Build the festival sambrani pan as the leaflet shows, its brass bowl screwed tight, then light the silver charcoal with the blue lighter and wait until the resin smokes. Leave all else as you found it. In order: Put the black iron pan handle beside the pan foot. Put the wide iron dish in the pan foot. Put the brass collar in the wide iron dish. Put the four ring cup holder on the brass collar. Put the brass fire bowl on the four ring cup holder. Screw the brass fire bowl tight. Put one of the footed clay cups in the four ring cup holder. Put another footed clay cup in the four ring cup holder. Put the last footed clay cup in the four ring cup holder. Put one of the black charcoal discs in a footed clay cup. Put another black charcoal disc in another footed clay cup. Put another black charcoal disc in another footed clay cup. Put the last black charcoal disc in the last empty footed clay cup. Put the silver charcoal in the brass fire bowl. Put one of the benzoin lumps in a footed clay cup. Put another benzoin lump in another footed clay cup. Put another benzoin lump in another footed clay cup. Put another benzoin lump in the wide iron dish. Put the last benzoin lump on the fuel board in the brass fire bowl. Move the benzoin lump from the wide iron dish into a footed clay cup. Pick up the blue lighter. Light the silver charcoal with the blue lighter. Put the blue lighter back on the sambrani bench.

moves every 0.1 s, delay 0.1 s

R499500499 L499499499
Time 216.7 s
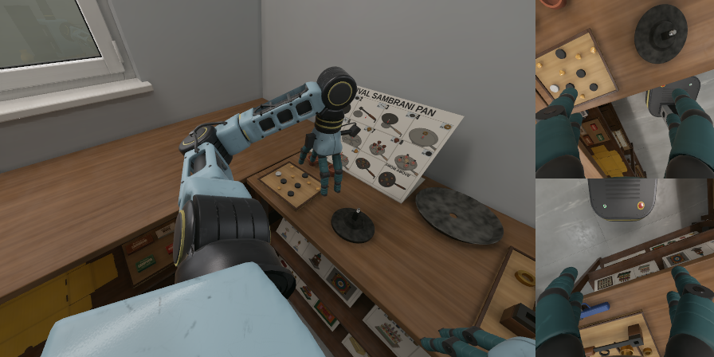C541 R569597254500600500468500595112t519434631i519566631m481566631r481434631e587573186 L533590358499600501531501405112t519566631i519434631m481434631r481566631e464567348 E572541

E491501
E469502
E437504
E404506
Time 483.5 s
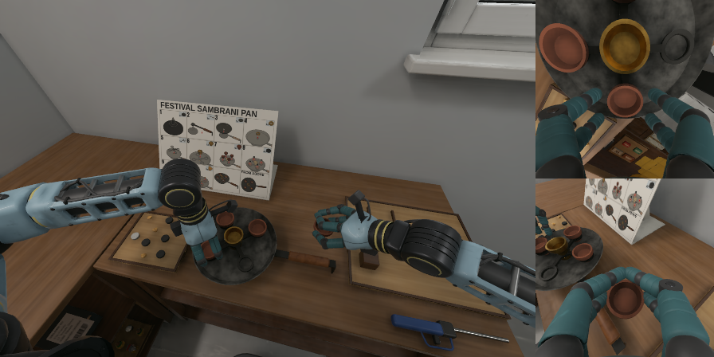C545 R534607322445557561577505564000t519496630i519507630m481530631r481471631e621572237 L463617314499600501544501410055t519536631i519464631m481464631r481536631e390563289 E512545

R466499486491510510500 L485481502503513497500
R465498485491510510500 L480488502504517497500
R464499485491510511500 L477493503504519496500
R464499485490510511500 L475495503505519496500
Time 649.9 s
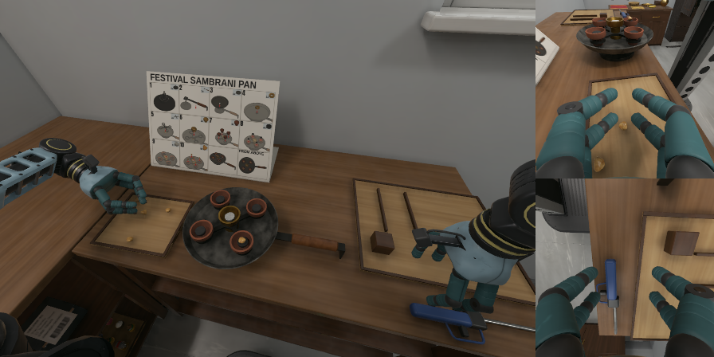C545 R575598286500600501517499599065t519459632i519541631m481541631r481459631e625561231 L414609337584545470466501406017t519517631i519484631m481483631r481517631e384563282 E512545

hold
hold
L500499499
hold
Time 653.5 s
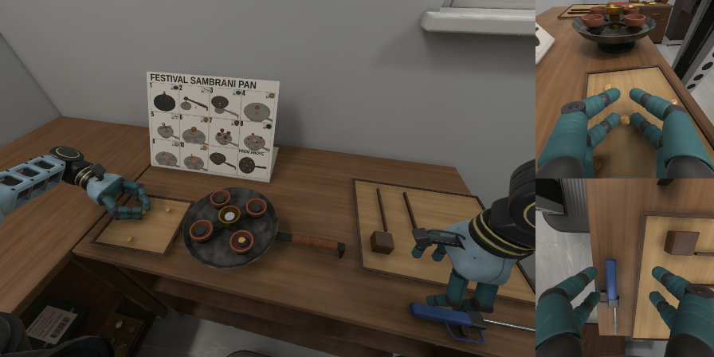C545 R575598286500600501517499599065t519459632i519541631m481541631r481459631e625561231 L414615337584546470466501406007t519511631i519489631m481488631r481515632e385565283 E512545

Lt500495500i500506500m500501500r500498499
Lt500495500i500506500r500498499
L501500499t500499499i500502499m500504498r500494498
Lt500499499i500503498m500506498r500492498
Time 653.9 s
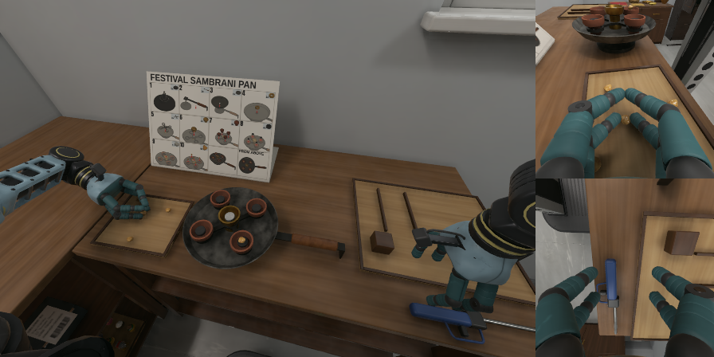C545 R575598286500600501517499599065t519459632i519541631m481541631r481459631e625561231 L414615337584546470466501406000t519507631i519493632m481488632r481515632e385565283 E512545

Lt500498499i500504498m500508498r500491498
Lt500497499m500507498
hold
hold
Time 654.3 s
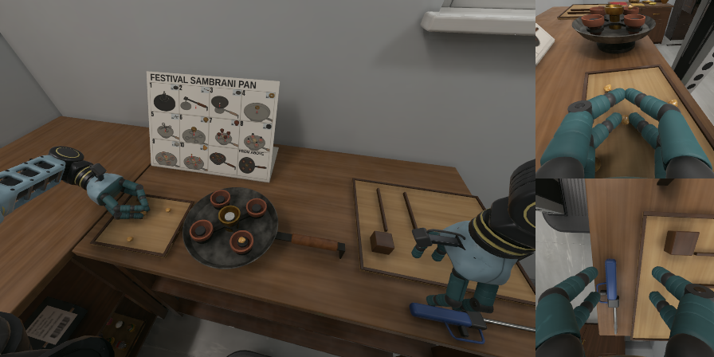C545 R575598286500600501517499599065t519459632i519541631m481541631r481459631e625561231 L414615337584546470466501406000t519507631i519494631m481489632r481513632e385565283 E512545

L501499500r500492497
hold
hold
L500500499
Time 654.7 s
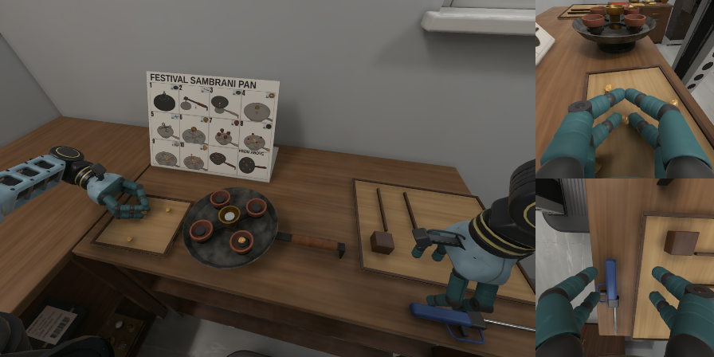C545 R575598286500600501517499599065t519459632i519541631m481541631r481459631e625561231 L415615337584546470466501406000t519507631i519494631m481489632r481513632e385565283 E512545

hold
hold
hold
hold
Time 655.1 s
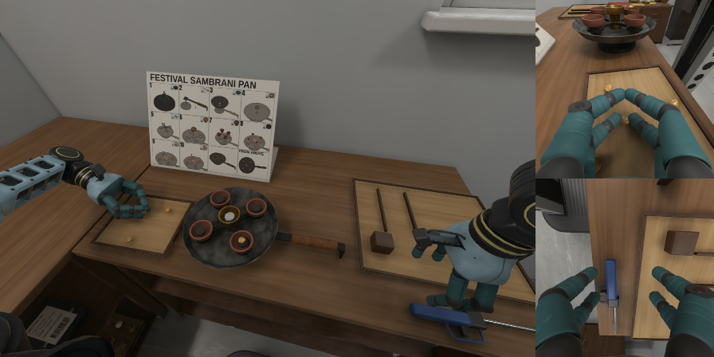C545 R575598286500600501517499599065t519459632i519541631m481541631r481459631e625561231 L414615337584546470466501406000t519507631i519494631m481489632r481513632e385565283 E512545

hold
hold
hold
L500499499r500493498
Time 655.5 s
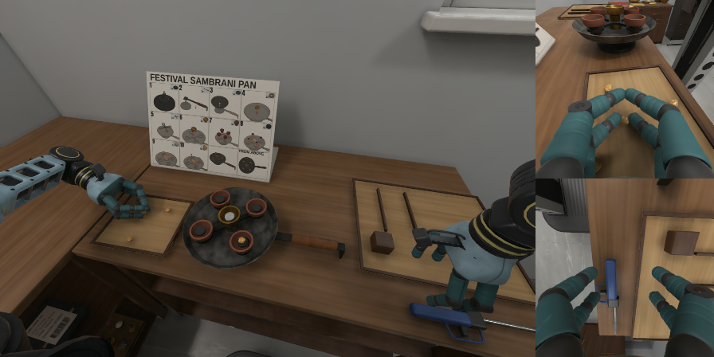C545 R575598286500600501517499599065t519459632i519541631m481541631r481459631e625561231 L414615337584546470466501406000t519507631i519494631m481489632r481513632e385565283 E512545

L500498499
L501496499i500503499
L501494499
L501494499
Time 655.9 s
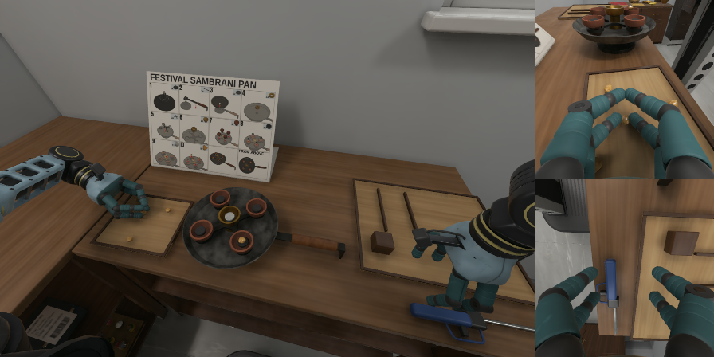C545 R575598286500600501517499599065t519459632i519541631m481541631r481459631e625561231 L415614337584546470466501406000t519507631i519493631m481489632r481513632e385565283 E512545

L500495499m500506498
Lt500498500
hold
Lr500494498
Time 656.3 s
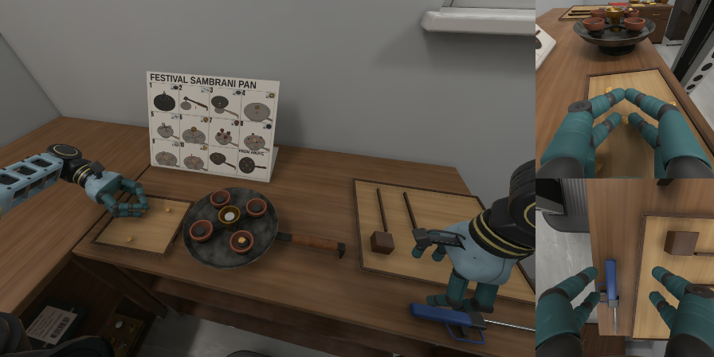C545 R575598286500600501517499599065t519459632i519541631m481541631r481459631e625561231 L414613337584546470466501406000t519507631i519493631m481488632r481513632e385565282 E512545

hold
L501499499
hold
hold
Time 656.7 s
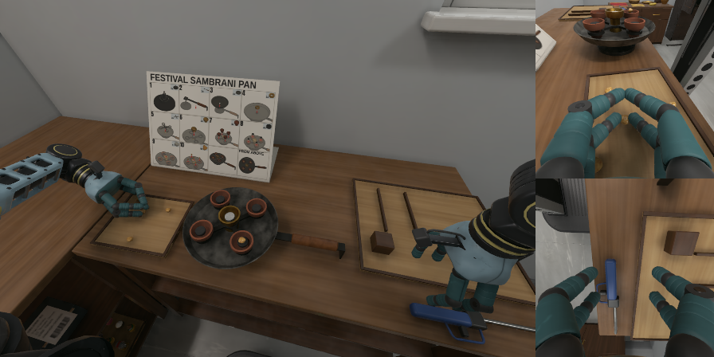C545 R575598286500600501517499599065t519459632i519541631m481541631r481459631e625561231 L415613337584546470466501406000t519507631i519493631m481488632r481513632e385565282 E512545

hold
Lt500499499
hold
hold
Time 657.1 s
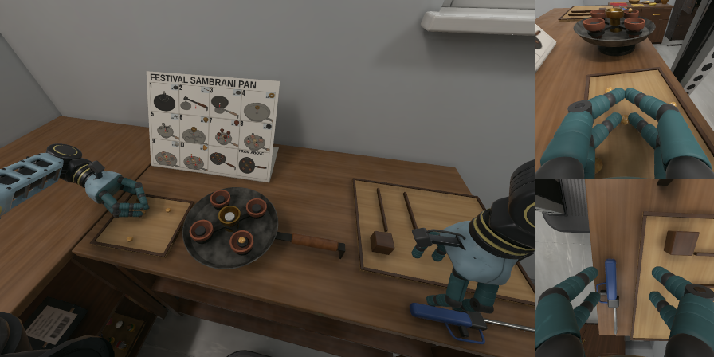C545 R575598286500600501517499599065t519459632i519541631m481541631r481459631e625561231 L415613337584546470466501406000t519507631i519493631m481488632r481513632e385565282 E512545

hold
Lt500498499
hold
hold
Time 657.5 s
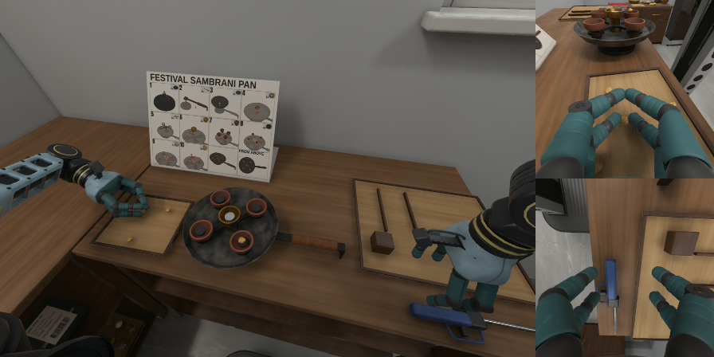C545 R575598286500600501517499599065t519459632i519541631m481541631r481459631e625561231 L415613337584546470466501406000t519507631i519493631m481488632r481513632e385565282 E512545

hold
L502495499
L503490499
L506482499500499500500
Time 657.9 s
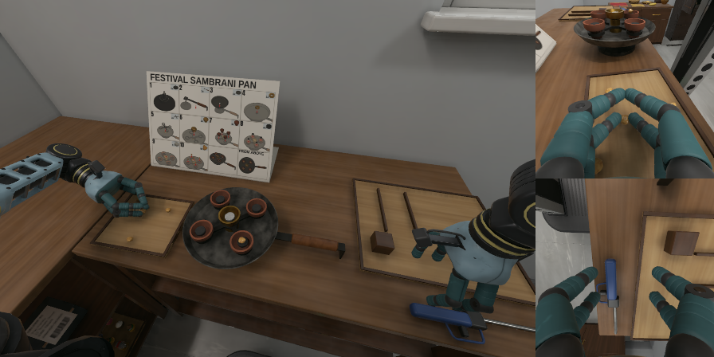C545 R575598286500600501517499599065t519459632i519541631m481541631r481459631e625561231 L415612337584546470466501406000t519507631i519493631m481488632r481513632e385564282 E512545

L508475498
L512467498
L514461498500499500500
L521458498500498500500
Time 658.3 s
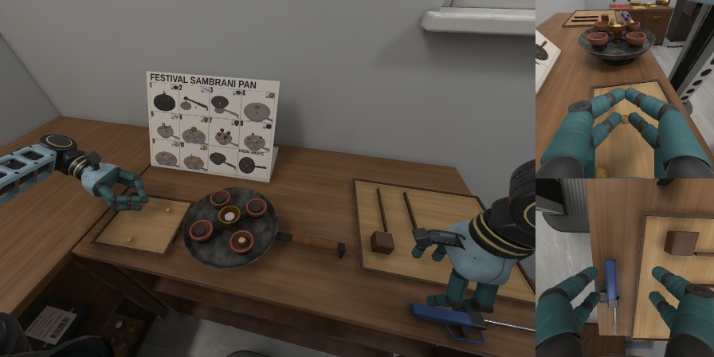C545 R575598286500600501517499599065t519459632i519541631m481541631r481459631e625561231 L418604337584546471467501406000t519507631i519493631m481488632r481513632e383562279 E512545

L527460498
L536467498500497499500
L542474498500496499500
L546481498500496499500
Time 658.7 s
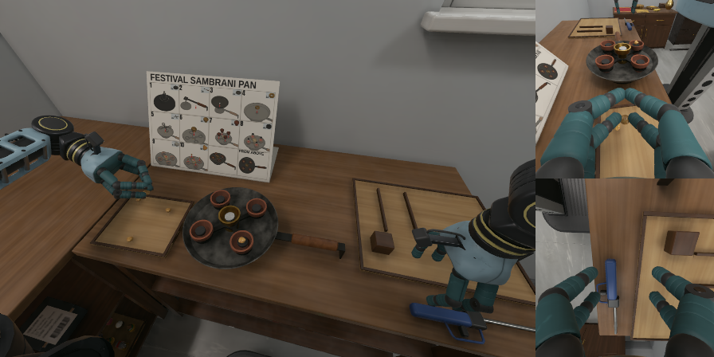C545 R575598286500600501517499599065t519459632i519541631m481541631r481459631e625561231 L427592337584546473469501405000t519507631i519493631m481488632r481513632e380558276 E512545

L549485498500496499500
L550490497500496499500
L551493497500496499500
L551497497500496499500
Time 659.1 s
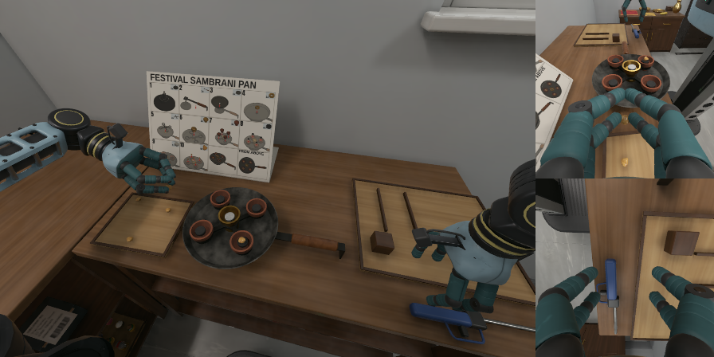C545 R575598286500600501517499599065t519459632i519541631m481541631r481459631e625561231 L443588336586546477474501404000t519507631i519493631m481488632r481512632e380557274 E512545

L551499497500496499500
L550501498
L547502498500497499500
L541506498500497500500
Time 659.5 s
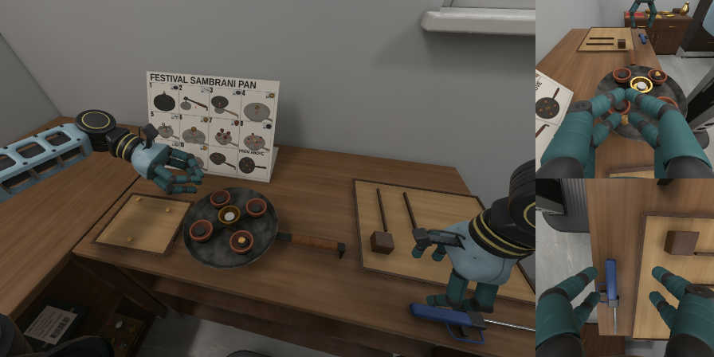C545 R575598286500600501517499599065t519459632i519541631m481541631r481459631e625561231 L459587336587546480477501403000t519507631i519493631m481488632r481512632e380558276 E512545

L534510498
L522514499
L512517499
L504515499
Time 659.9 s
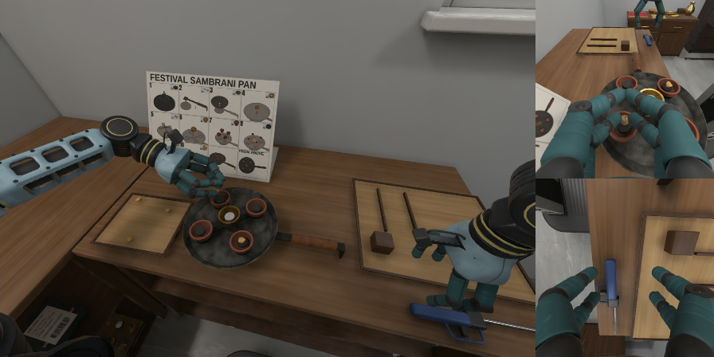C545 R575598286500600501517499599065t519459632i519541631m481541631r481459631e625561231 L470591336587546482479501402000t519507631i519493631m481488632r481512632e383561280 E512545

L501512499
L500507499
hold
hold
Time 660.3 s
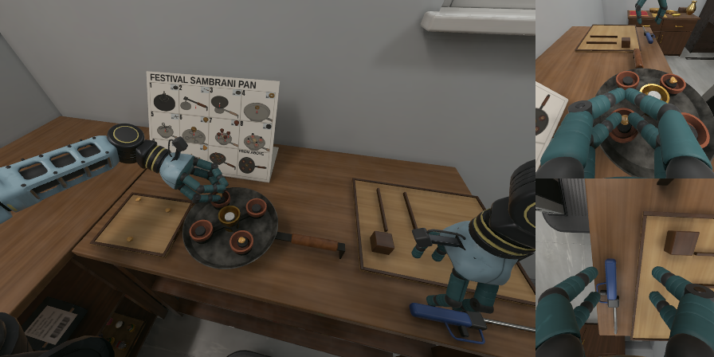C545 R575598286500600501517499599065t519459632i519541631m481541631r481459631e625561231 L470595335587546482479501402000t519507631i519493631m481488632r481512632e383561280 E512545

hold
hold
L500500499
L500501499
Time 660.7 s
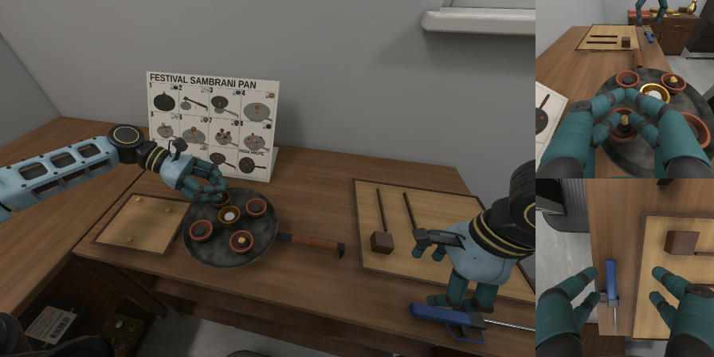C545 R575598286500600501517499599065t519459632i519541631m481541631r481459631e625561231 L470595335587546482479501402000t519507631i519493631m481488632r481512632e383561280 E512545

L500502499
L500503499
hold
L501502499
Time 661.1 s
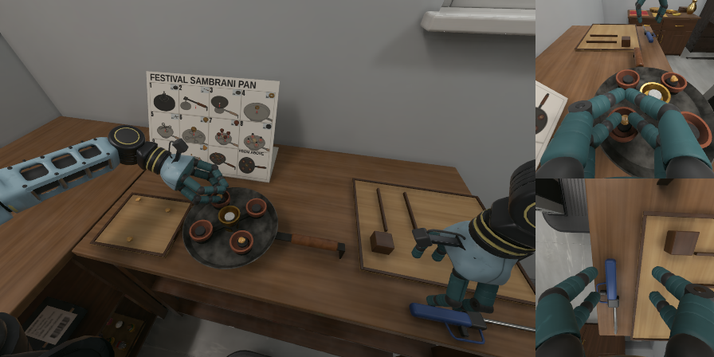C545 R575598286500600501517499599065t519459632i519541631m481541631r481459631e625561231 L470596335587546482479501402000t519507631i519493631m481488632r481512632e383562280 E512545

hold
hold
hold
hold
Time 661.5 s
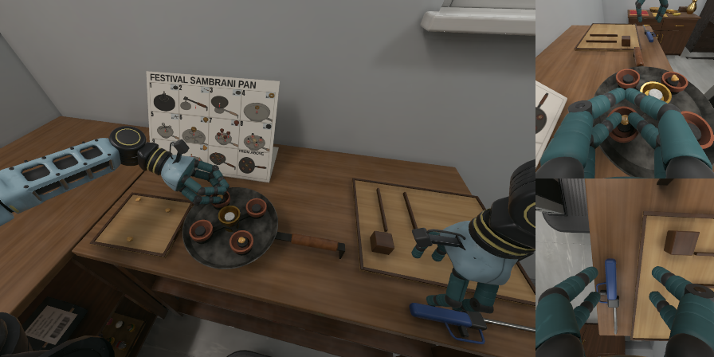C545 R575598286500600501517499599065t519459632i519541631m481541631r481459631e625561231 L470596335587546482479501402000t519507631i519493631m481488632r481512632e383562280 E512545

Lt500499500i500501499m500505498r500495498
Lt500504500i500497500m500501499r500499499
Lt500508500i500492500m500496499r500503499
Lt500509500i500491500m500495499r500504499
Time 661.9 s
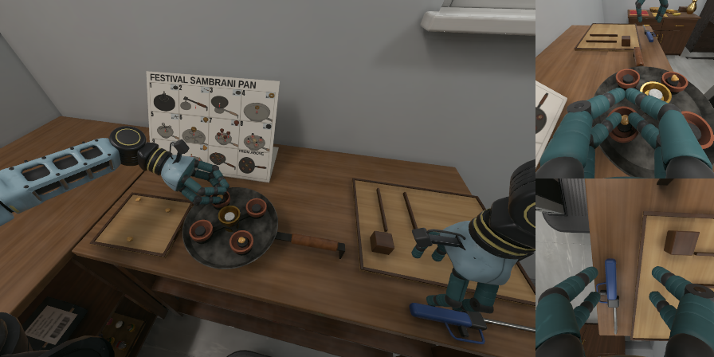C545 R575598286500600501517499599065t519459632i519541631m481541631r481459631e625561231 L470596335587546482479501402000t519509631i519492631m481488632r481513632e383562280 E512545

Lm500495499r500504499
Lm500497500
Li500498500m500499500r500501500
hold
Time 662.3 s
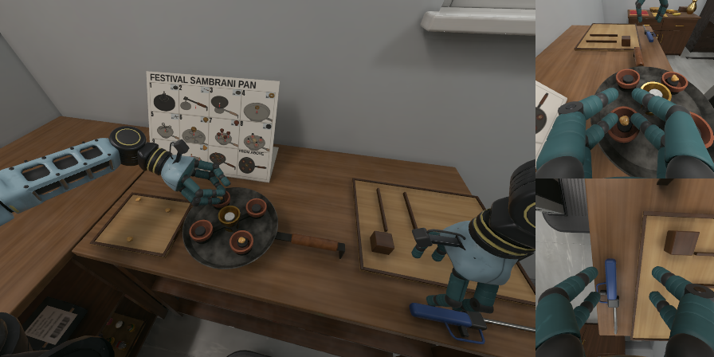C545 R575598286500600501517499599065t519459632i519541631m481541631r481459631e625561231 L470596335587546482479501402016t519516631i519484631m481483631r481517631e383562280 E512545

hold
hold
hold
hold
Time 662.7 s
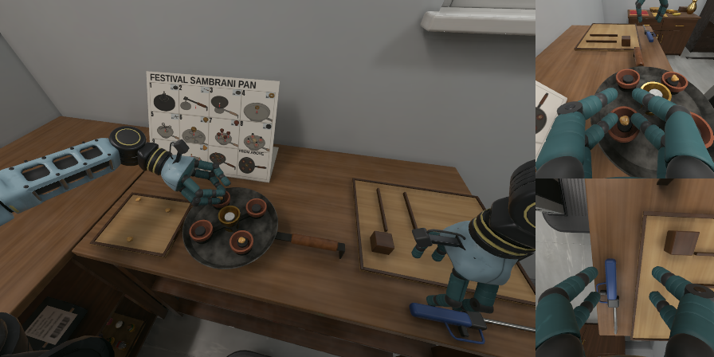C545 R575598286500600501517499599065t519459632i519541631m481541631r481459631e625561231 L470596335587546482479501402017t519516631i519483631m481483631r481517631e383562280 E512545

L500496499
L499488499
L496482499500497500500
L492479499500493500500
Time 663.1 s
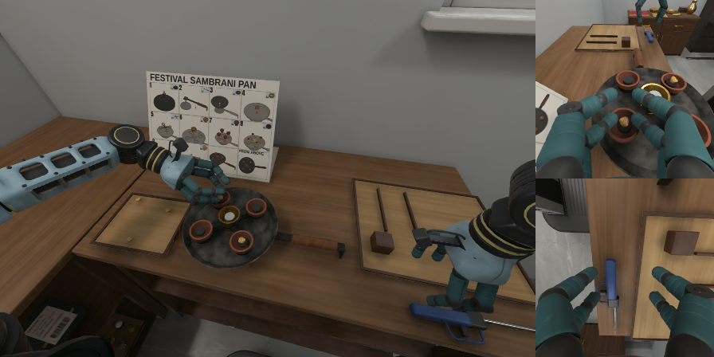C545 R575598286500600501517499599065t519459632i519541631m481541631r481459631e625561231 L470594335587546482479501402017t519517631i519483631m481483631r481517631e383561280 E512545

L486482499500488499500
L480487500500484499500
L475493500500481500500
L473496500500479500500
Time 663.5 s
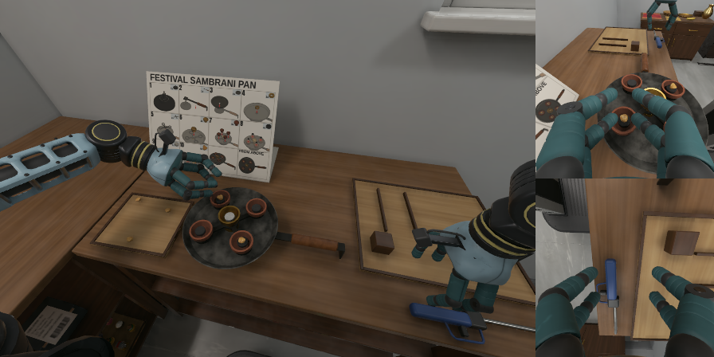C545 R575598286500600501517499599065t519459632i519541631m481541631r481459631e625561231 L465589336589546494493501400017t519517631i519483631m481483631r481517631e379558274 E512545

L473498500500478500500e488485460
L473499500500477500500e490487461
L473499501500477500500e492489461
L473500501500478500500
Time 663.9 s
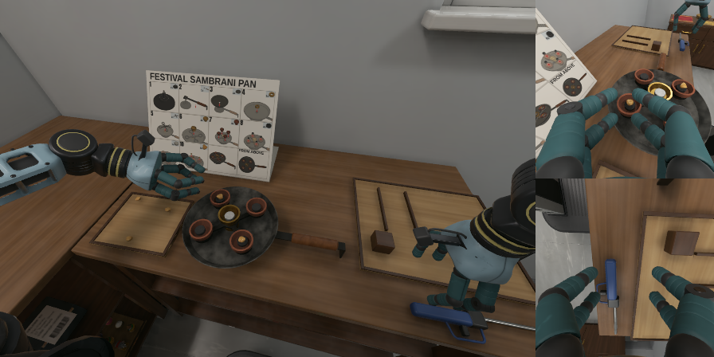C545 R575597286500600501517499599065t519459632i519541631m481541631r481459631e625561231 L455588337587546520522501402017t519517631i519483631m481483631r481517631e375551258 E512545

L473502500501478500500
L474505500500478500500
L475507500500477500500
L476509500500477500500
